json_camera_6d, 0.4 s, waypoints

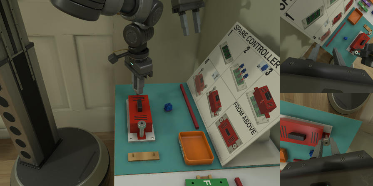R -7 -17 829, -2 80 61, -50 -53 68, 24. L 189 -225 838, 21 95 24, -85 30 -43, 44. Base. Camera 1354, 2 -80 -60
{"right": {"position": [-0.007, -0.017, 0.829], "rotation": [-0.864, 0.292, -0.411, -0.504, -0.530, 0.682], "gripper": 0.024}, "left": {"position": [0.189, -0.225, 0.838], "rotation": [0.475, 0.119, -0.872, -0.855, 0.296, -0.426], "gripper": 0.044}, "base": [0.000, 0.000, 0.000]}

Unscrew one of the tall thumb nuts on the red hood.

{"right": {"position": [-0.008, -0.017, 0.829], "rotation": [-0.128, 0.595, -0.793, -0.992, -0.091, 0.091], "gripper": 0.000}, "left": {"position": [0.188, -0.224, 0.839], "rotation": [0.475, 0.119, -0.872, -0.855, 0.296, -0.426], "gripper": 0.044}, "base": [0.000, 0.000, 0.000]}
